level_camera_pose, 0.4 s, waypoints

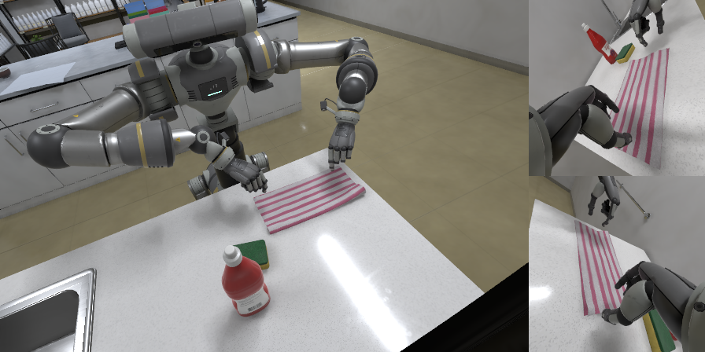R -104 530 513, 10 99 -4, 92 -11 -37, 25, tips 12 13 104, 12 66 105, 5 36 62, -8 34 55, -18 33 50. L 130 524 580, -5 99 -10, 42 11 90, 25, tips 12 -13 104, 13 -66 105, 5 -37 62, -8 -34 55, -18 -33 50. Camera 1502, -10 68 72, 99 15 0
R474632378510599496592489463025t500500500i500500500m500500500r500500500l500500500 L533631395495599490542511590025t500500500i500500500m500500500r500500500l500500500

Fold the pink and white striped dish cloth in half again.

R474634379502600500600498500025m500500499l499500499 L511630369499600499576501565026r500500499l501500500
